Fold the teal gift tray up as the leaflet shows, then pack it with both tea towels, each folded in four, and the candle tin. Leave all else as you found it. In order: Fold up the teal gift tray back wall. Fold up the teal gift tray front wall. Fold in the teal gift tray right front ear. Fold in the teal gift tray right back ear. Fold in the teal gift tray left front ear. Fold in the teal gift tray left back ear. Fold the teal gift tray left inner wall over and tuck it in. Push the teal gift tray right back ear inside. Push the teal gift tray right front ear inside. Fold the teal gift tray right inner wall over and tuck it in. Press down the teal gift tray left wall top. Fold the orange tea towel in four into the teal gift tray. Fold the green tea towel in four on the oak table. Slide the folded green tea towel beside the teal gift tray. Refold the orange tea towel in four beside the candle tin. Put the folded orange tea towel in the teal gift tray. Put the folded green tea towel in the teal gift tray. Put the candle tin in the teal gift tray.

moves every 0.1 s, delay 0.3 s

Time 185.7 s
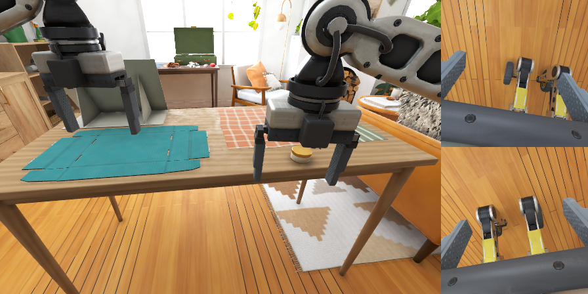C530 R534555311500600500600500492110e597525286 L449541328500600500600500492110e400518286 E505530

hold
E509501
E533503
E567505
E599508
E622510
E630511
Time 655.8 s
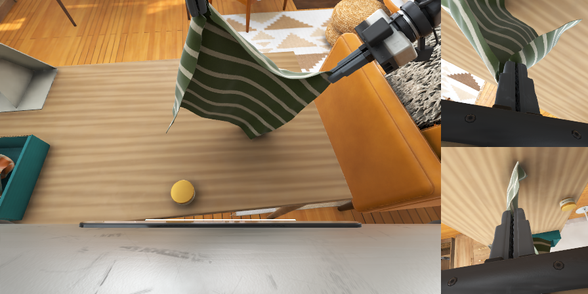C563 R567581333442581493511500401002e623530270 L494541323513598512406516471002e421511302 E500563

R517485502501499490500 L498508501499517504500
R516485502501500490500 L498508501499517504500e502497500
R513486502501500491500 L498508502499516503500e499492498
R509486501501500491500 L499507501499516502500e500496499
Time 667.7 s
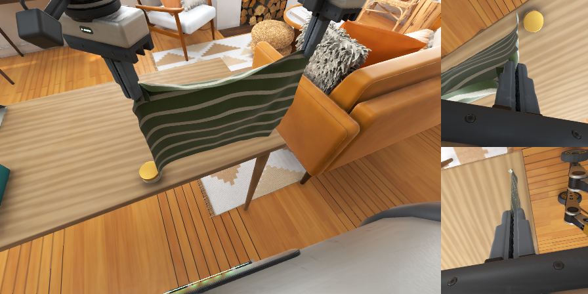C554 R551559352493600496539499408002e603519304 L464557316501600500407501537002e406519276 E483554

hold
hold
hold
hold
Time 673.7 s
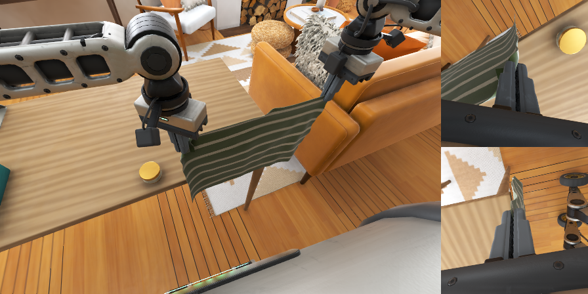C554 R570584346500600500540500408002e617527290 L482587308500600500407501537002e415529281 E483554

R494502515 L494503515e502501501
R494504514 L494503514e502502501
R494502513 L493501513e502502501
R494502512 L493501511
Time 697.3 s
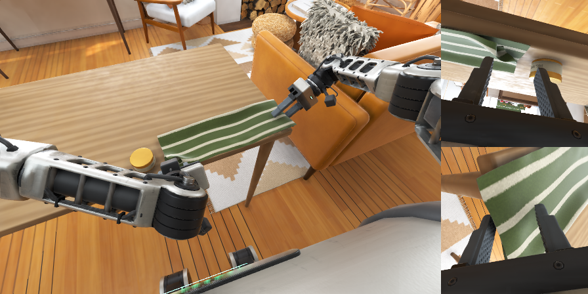C554 R550618361431567471439426473048e587552311 L475604303472571565408500461050e419553279 E483554

R502498501
R502498501499500500494
R503497501
R502497501500500500494
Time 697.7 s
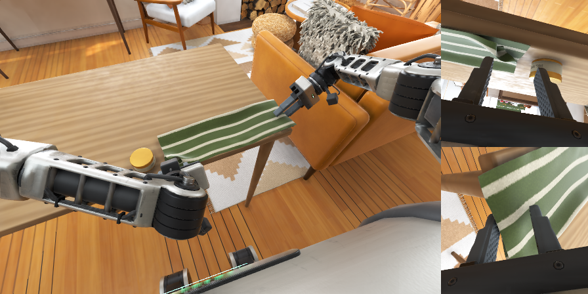C554 R551617361432567471439426473036e587552311 L475604303472571565408500461050e419554279 E483554

R502498501
R502498501500500500494
R502497501
R501497500500500500494
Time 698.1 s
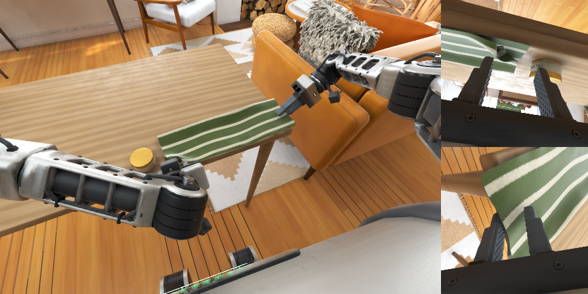C554 R552616362432567471439425474024e587551311 L475604303472571565408500461050e419553279 E483554

R502497500
R502497501500500500495
R503498501
R502498501500500500495
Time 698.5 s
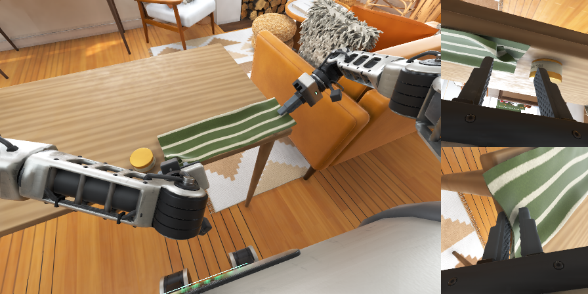C554 R552615362432567471439426474012e587551311 L475604303472571565408500461050e419553279 E483554

R503497501
R503499501
hold
hold
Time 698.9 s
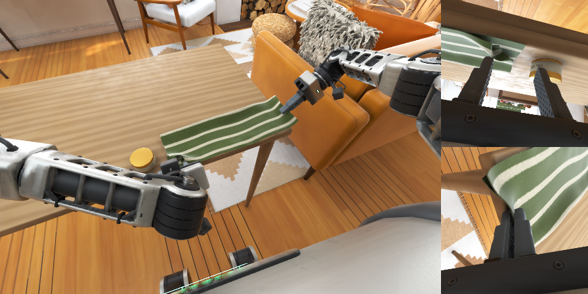C554 R553613362431567471439425474003e587550312 L475604303472571565408500461050e419554279 E483554

hold
L500501501500499501494
L499502503
L499502504499499501500
L499502505499498501487
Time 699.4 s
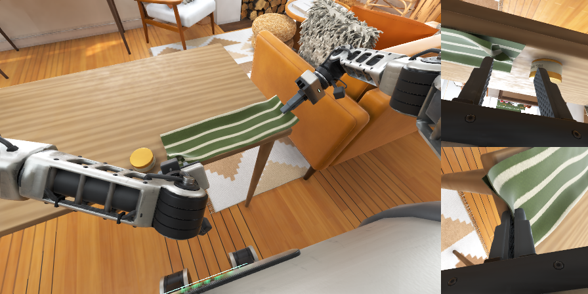C554 R554613363432567471439426474003e587550312 L475604303472571565408500461050e419553279 E483554

L500502505499498502500
L499503505
L499503505500499501500
L499503505500498501500
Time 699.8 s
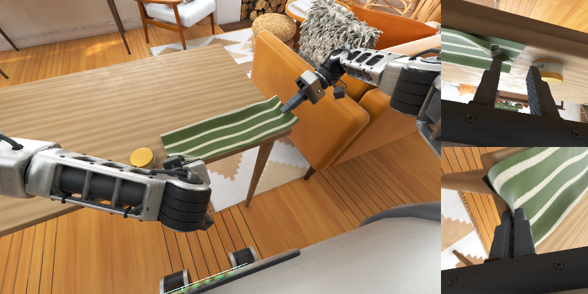C554 R554613363432567471439426474003e587550312 L474605305469571564409498458031e420554279 E483554

L500503505499498502500
L500502505
L500502505500499501488
L499503505500498501500
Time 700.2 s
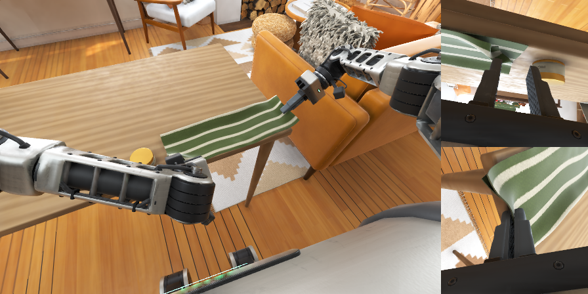C554 R554613363432567471439426474003e587550312 L474606308466571562410496456031e421554280 E483554

L499503504499498502500
L500503504
L500503505499499501500
L499503505499498502500
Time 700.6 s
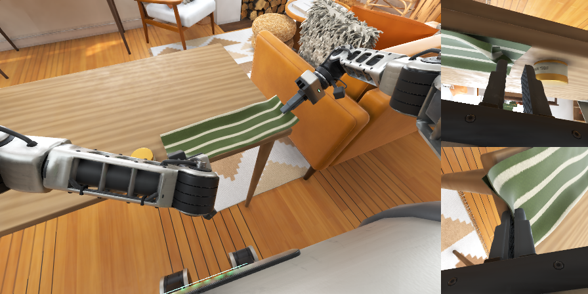C554 R554613363432567471439426474003e587550312 L474607310463570561411493454019e423554280 E483554

L499502505
L500502504500499501493
L500502505500498501500
L500503505499498502500
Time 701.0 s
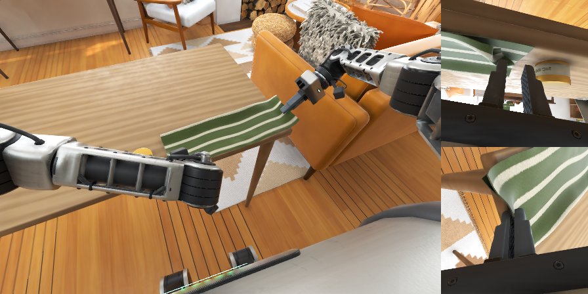C554 R554613363432567471439426474003e587550312 L473608312460570559413490452019e425555281 E483554

L499503505
L499502504500499501500
L499503504
L500504503
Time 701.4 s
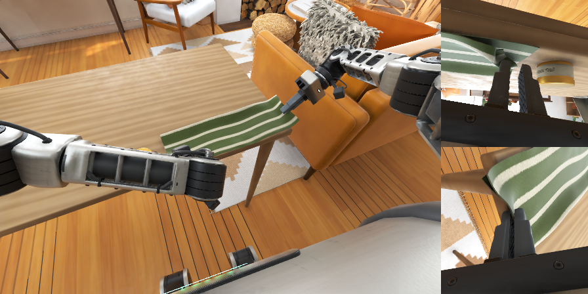C554 R554613363432567471439426474003e587550312 L473609314457570557414488450012e426555281 E483554

L499504503
L498503503
L498503504
L499503503
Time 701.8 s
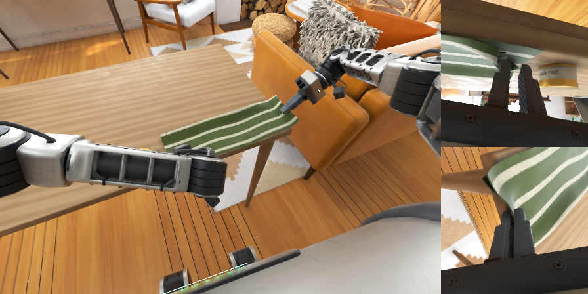C554 R554613363432567471439426474003e587550312 L473611315456569557415488450012e427555281 E483554

L499503502
hold
hold
L500501500
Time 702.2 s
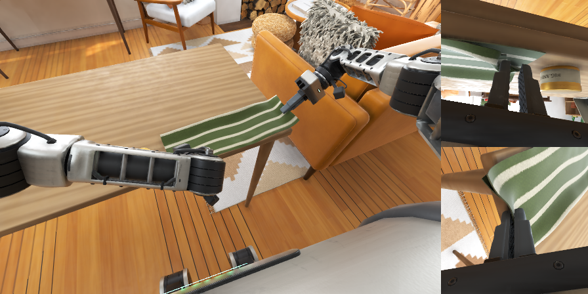C554 R554613363432567471439426474003e587550312 L472612317456569557415488450012e427556281 E483554

hold
L500501500
L500501500
L500502500
hold
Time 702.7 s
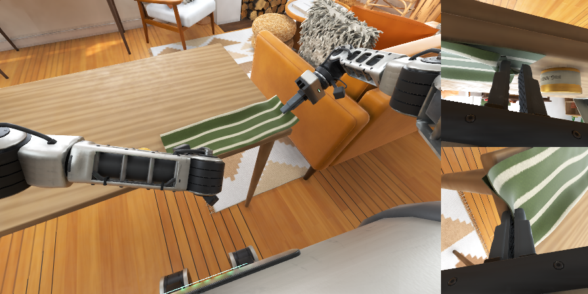C554 R554613363432567471439426474003e587550312 L472613317456569557415488450012e427556281 E483554

L501501500
hold
L500502500
L500500500
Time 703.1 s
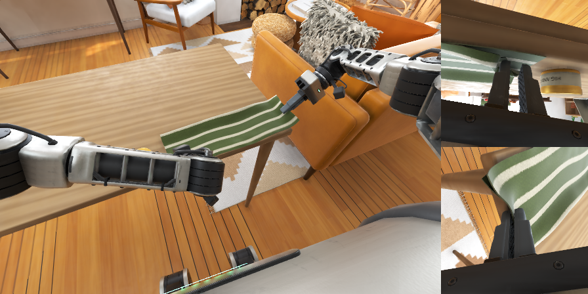C554 R554613363432567471439426474003e587550312 L472613317456569557415488449012e427556281 E483554

hold
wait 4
L498500499
L496501497
L494501495
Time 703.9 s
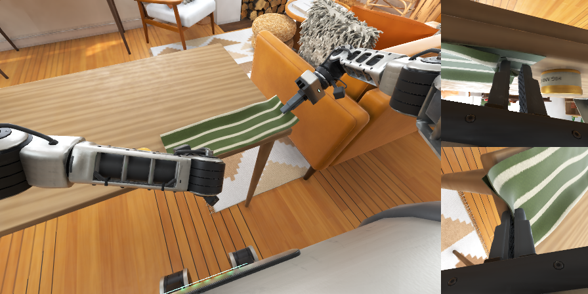C554 R554613363432567471439426474003e587550312 L472613317456569557415488450012e427556281 E483554

L494501494
L493500494
L492500493
L493500493
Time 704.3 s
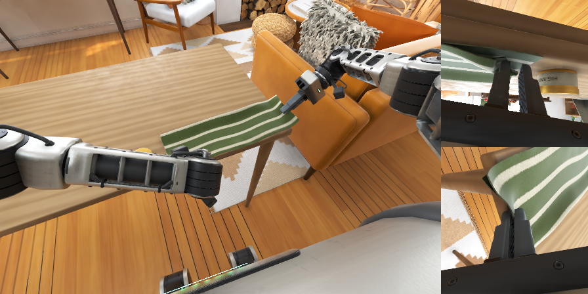C554 R554613363432567471439426474003e587550312 L471613316456569557415488449012e425556280 E483554

L494500494
L494501494
L494501494
L495500495
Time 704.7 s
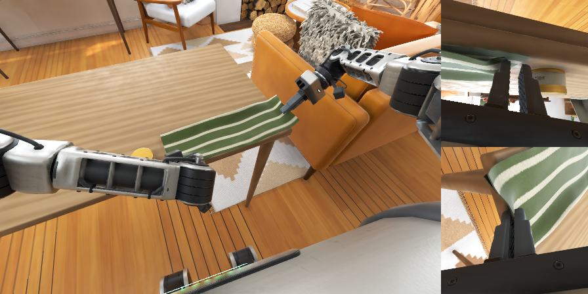C554 R554613363431567471439426474003e587550312 L468613313456569557414488450012e422556279 E483554

L495500496
hold
hold
hold
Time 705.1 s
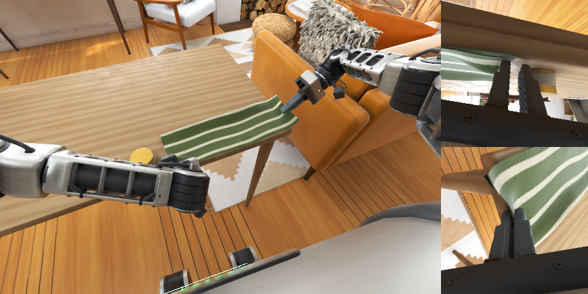C554 R554613363432567471439426474003e587550312 L466613310456569557414488450012e420556278 E483554

hold
R499497500501500499500
R498493500501500497500
R498488499502500495500
R496485498503500494500
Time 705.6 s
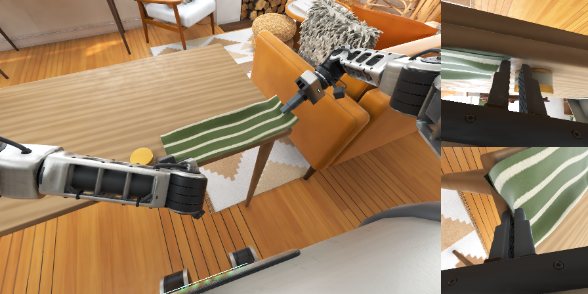C554 R554613363432567471439426474003e587550312 L465613310456569557415488450012e419556278 E483554

R496483498503500493500
R496483498503500493500
R495484498503500494500
R494484497503500494500
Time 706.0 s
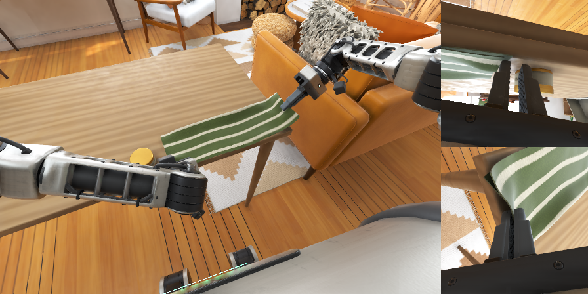C554 R553609362436572473434431472003e594545309 L465613310456569557415488450012e419556278 E483554

R492484496503500493500
R491484496503500493500
R491484496502500493500
R491484496502500493500
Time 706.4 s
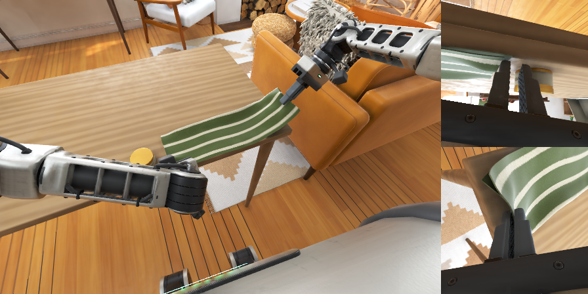C554 R550602361444579476427439469003e599539307 L465613310456569557415488449012e419556278 E483554

R490485495503500493500
R489485495503500494500
R489485495502500494500
R489486495502499493500 L500500499
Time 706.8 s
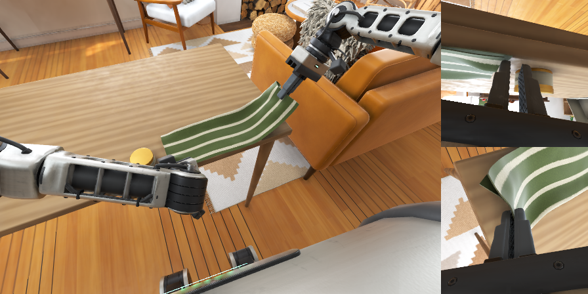C554 R547595359453586480421448467003e602534306 L465613310456569557415488449012e419556278 E483554

R488488494503499493500 L500495498
R486489493503500494500 L500488496499500500504
R485489493503500494500 L499481495499500499500
R485490493502500494500 L496478494499500498500e492484502
